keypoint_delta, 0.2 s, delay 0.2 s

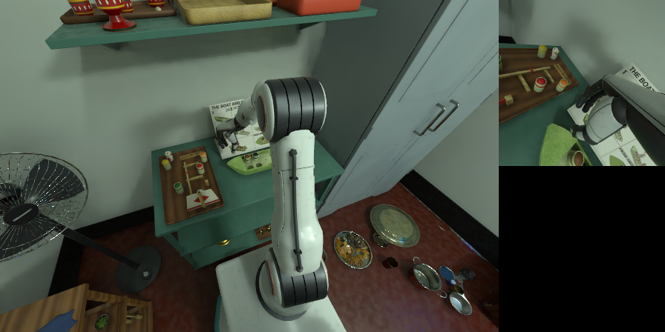R -107 659 692, 1 100 0, -74 1 67, 43, tips 21 34 177, 34 98 178, 9 98 178, -14 57 94, -30 56 84. Base. Camera 788, 0 76 65, 100 0 0

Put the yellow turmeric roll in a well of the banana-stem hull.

R417501489507500506489499498t500500500i500500500m500500500r500500500l500500500 B500500500
